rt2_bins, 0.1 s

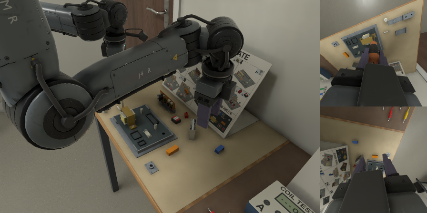R 399 -270 233, 0 0 -100, -94 -33 0, 52. L 311 78 207, 0 0 -100, 52 86 0, 28. Base. Camera 47 -577 630, 43 65 -63, 84 -55 0

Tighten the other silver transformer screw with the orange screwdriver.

0 128 128 128 128 128 128 115 128 128 126 128 128 128 255 128 128 128
